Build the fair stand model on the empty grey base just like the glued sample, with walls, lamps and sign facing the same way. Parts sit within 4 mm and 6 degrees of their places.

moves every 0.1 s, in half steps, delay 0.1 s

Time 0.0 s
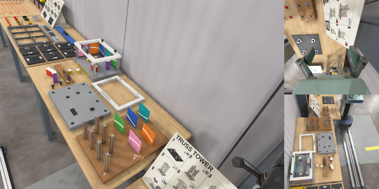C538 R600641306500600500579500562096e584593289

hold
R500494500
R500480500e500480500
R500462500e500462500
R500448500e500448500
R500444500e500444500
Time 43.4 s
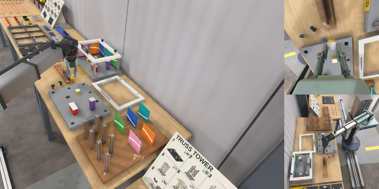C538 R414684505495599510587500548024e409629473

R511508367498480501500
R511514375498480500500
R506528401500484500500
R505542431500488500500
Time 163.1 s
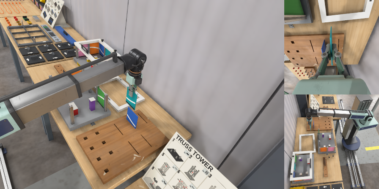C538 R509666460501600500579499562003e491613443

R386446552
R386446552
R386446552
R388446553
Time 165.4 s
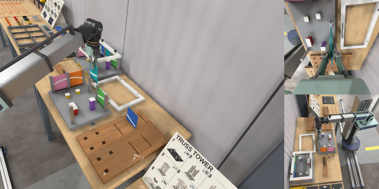C538 R453647485500600500579500562003e441597464

R499516498
R500516500
R500512500
hold
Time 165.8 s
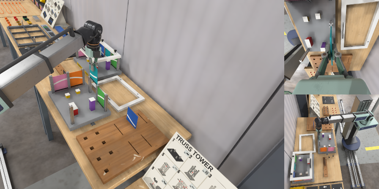C538 R453650485500600500579500562003e441599464

hold
hold
R500526500
R500552500
R500578500
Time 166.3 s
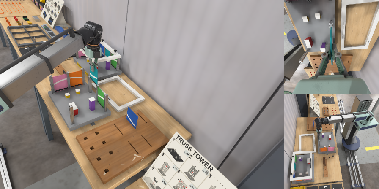C538 R453653485500600500579500562003e441603464

R500588500
R498590500
R500590500
R500578500
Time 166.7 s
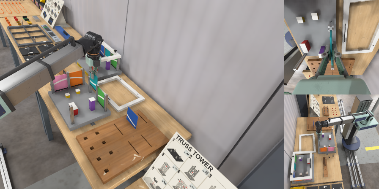C538 R453666485500600500579500562003e441613464

R500564500
R500546500
R500532500
hold
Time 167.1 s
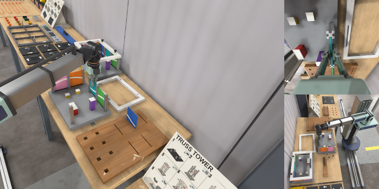C538 R453679485500600500579500562003e440625464

R500506500
hold
hold
R500502500500500500518
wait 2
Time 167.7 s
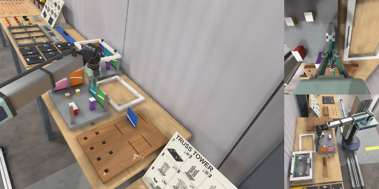C538 R453680485500600500579500562003e440625464

hold
hold
hold
R500482500
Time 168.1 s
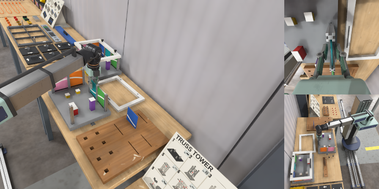C538 R453680485500600500579500562024e440626464

R500450500
R505422495
R515412489
R533428473
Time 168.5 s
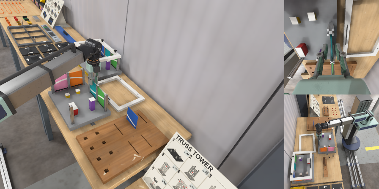C538 R454671485500600500579500562024e440620464

R559454455
R579480437
R593494426
R598500421
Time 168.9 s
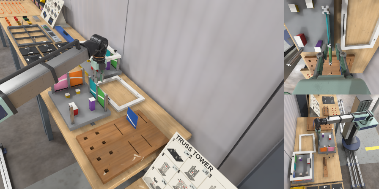C538 R464664477500600500579500562024e448611458

R598502419
R600502420
R600502420
R600502420
